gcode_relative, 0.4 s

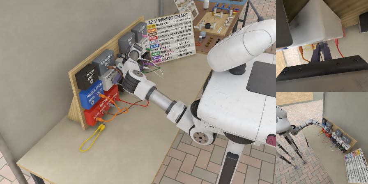R 833 -248 197, 40 47 -79, 0 -86 -51, 12. Base. Camera 116 751 1051, 39 -69 -61, -88 -46 -4

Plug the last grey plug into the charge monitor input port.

G91 G1 X3.8 Y0.1 Z-0.1 A0.0 B0.0 C0.0 S0.0
